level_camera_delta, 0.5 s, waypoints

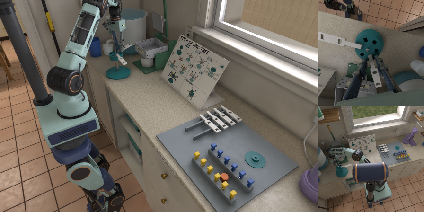R -263 618 1368, 0 100 -1, -86 0 51, 30. Base. Camera 793, 0 63 78, 100 0 0

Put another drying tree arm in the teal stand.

R504447494500500500500
